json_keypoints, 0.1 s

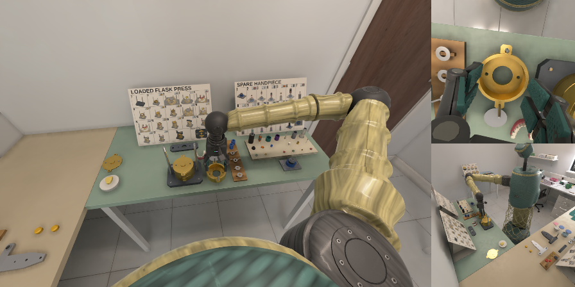R 516 -312 851, 0 1 -100, 58 82 1, 69. Base. Head -33 44. Camera 119 -46 1447, 60 -40 -70, -55 -83 0
{"arm": {"points": [516.2, -313.0, 971.0, 490.4, -348.4, 850.7, 541.6, -275.6, 851.3]}, "base": [0.0, 0.0, 0.000], "head": [-0.584, 0.768]}

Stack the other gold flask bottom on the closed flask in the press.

{"arm": {"points": [516.9, -312.9, 970.6, 474.0, -356.0, 850.8, 558.2, -269.2, 850.5]}, "head": [-0.581, 0.768]}
